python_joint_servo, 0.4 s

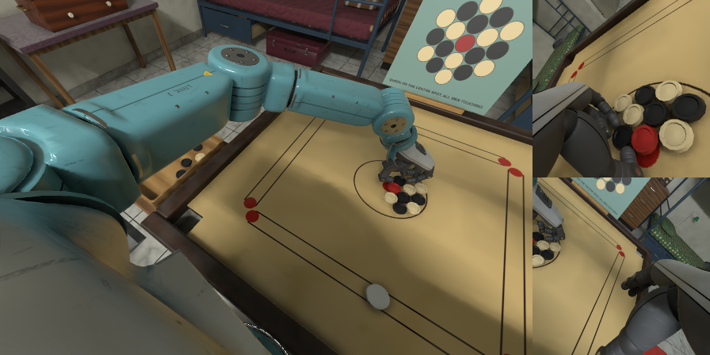R joints 86 50 -46 132 -123 105 -117, 526 -212 870, 0 0 -100, 100 0 0, 96, tips 15 -12 123, 21 106 124, 4 106 125. L joints 101 18 -96 70 82 -41 5, 675 14 696, 0 0 -100, -64 77 0, 18, tips 16 -23 107, 17 -69 107, 6 -44 74. Torso joints 105. Camera 221 49 1144, 44 40 -81, 67 -74 0
right.servo_j([1.493, 0.874, -0.811, 2.305, -2.143, 1.835, -2.044])
right.gripper.move(0.096)
right.move_thumb(0.015, -0.012, 0.123)
right.move_index(0.021, 0.106, 0.124)
right.move_middle(0.004, 0.106, 0.125)
left.servo_j([1.756, 0.306, -1.682, 1.215, 1.433, -0.723, 0.079])
left.gripper.move(0.018)
left.move_thumb(0.016, -0.023, 0.107)
left.move_index(0.017, -0.069, 0.107)
left.move_middle(0.006, -0.044, 0.074)
torso.move(0.105)

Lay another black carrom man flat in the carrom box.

left.servo_j([1.755, 0.305, -1.683, 1.213, 1.433, -0.723, 0.078])
left.gripper.move(0.014)
left.move_thumb(0.017, -0.024, 0.106)
left.move_index(0.018, -0.065, 0.107)
